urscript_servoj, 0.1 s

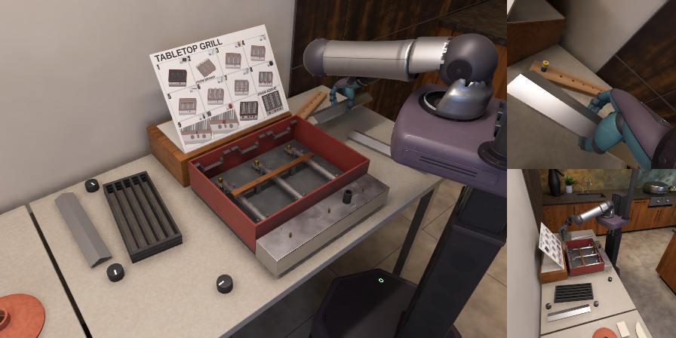R joints 7 104 -68 93 147 71 -98, 425 -389 77, 2 -1 -100, 93 -37 2, 54, tips 14 10 124, 23 79 125, 7 79 125, -10 43 56, -22 42 51. Torso joints 868. Base. Camera 57 907 833, 39 -67 -64, -86 -51 1
servoj([0.1264, 1.8070, -1.1946, 1.6279, 2.5594, 1.2403, -1.7160])
rq_move(113)
set_thumb([0.014, 0.010, 0.124])
set_index([0.023, 0.079, 0.125])
set_middle([0.007, 0.079, 0.125])
set_ring([-0.010, 0.043, 0.056])
set_little([-0.022, 0.042, 0.051])
set_torso([0.868])
set_base([0.000, 0.000, 0.0000])

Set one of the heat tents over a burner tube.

servoj([0.0551, 1.7341, -1.2046, 1.7736, 2.5240, 1.2508, -1.6779])
rq_move(152)
set_thumb([0.015, 0.023, 0.123])
set_index([0.023, 0.072, 0.124])
set_middle([0.006, 0.072, 0.124])
set_ring([-0.011, 0.043, 0.055])
set_little([-0.021, 0.042, 0.051])
set_base([0.000, 0.000, 0.0001])
